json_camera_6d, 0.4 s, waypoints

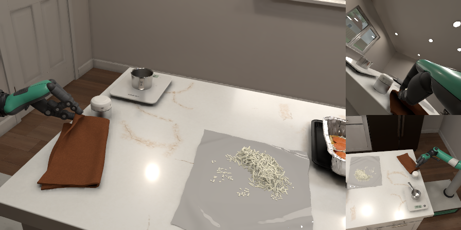R -278 -7 890, 73 50 47, 66 -68 -32, 0, tips 23 46 154, 25 67 156, 9 56 79. Camera 544, 7 -84 -53
{"arm": {"position": [-0.278, -0.007, 0.890], "rotation": [-0.161, -0.543, 0.824, 0.665, -0.677, -0.316], "gripper": 0.000, "thumb": [0.023, 0.046, 0.154], "index": [0.025, 0.067, 0.156], "middle": [0.009, 0.056, 0.079]}}

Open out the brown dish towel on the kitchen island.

{"arm": {"position": [-0.285, -0.012, 0.887], "rotation": [-0.168, -0.541, 0.824, 0.668, -0.677, -0.309], "gripper": 0.023, "thumb": [0.022, 0.026, 0.154], "index": [0.022, 0.091, 0.155], "middle": [0.009, 0.054, 0.092]}}
